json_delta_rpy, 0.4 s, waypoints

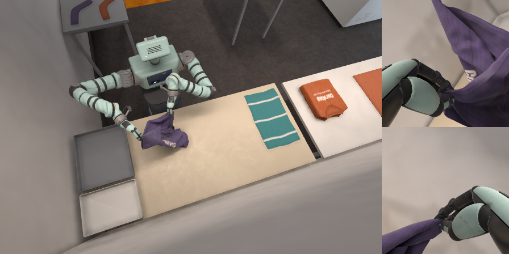R 559 -250 499, 62 24 -74, 69 27 67, 0, tips 10 43 100, 19 46 105, 3 44 103. L 421 -37 362, 26 -13 -96, -85 43 -29, 0, tips 12 -38 101, 18 -47 105, 3 -47 104. Base. Camera 911 -134 1430, -30 16 -94, 39 92 3

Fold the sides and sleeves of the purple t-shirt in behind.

{"right": {"position": {"x": -13.9, "y": 1.0, "z": 92.8}, "rotation": {"roll": 2.2, "pitch": -6.1, "yaw": -1.0}, "thumb": {"thumb_x": 6.3, "thumb_y": 21.7, "thumb_z": -13.4}, "index": {"index_x": -3.8, "index_y": -21.2, "index_z": -11.8}, "middle": {"middle_x": 1.1, "middle_y": -8.6, "middle_z": -4.7}}, "left": {"position": {"x": 5.3, "y": 21.7, "z": 60.8}, "rotation": {"roll": -3.2, "pitch": -5.8, "yaw": -0.8}, "thumb": {"thumb_x": 4.9, "thumb_y": -24.4, "thumb_z": -14.4}, "index": {"index_x": -2.4, "index_y": 21.2, "index_z": -11.2}, "middle": {"middle_x": 1.0, "middle_y": 10.5, "middle_z": -5.4}}}
